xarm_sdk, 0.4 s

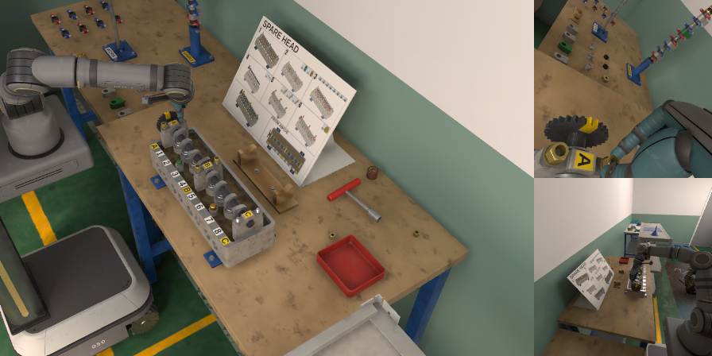R 392 -246 167, 1 0 -100, 50 86 0, 2, tips 13 29 105, 13 50 106, 5 38 53. Base. Camera -59 -1310 1101, 39 58 -72, 84 -55 2
arm.set_servo_cartesian([391.7, -246.5, 166.6, 179.8, 0.3, 149.8])
arm.set_gripper_position(19)
arm.move_thumb(12.9, 29.4, 105.0)
arm.move_index(13.0, 49.5, 106.1)
arm.move_middle(5.4, 38.1, 52.9)
base.move(0.0, 0.0, 0.0)

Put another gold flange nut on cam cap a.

arm.set_servo_cartesian([391.5, -246.4, 165.3, 179.8, 0.3, 149.8])
arm.set_gripper_position(85)
arm.move_thumb(12.6, 24.4, 105.3)
arm.move_index(11.9, 54.5, 106.4)
arm.move_middle(5.4, 38.0, 52.7)
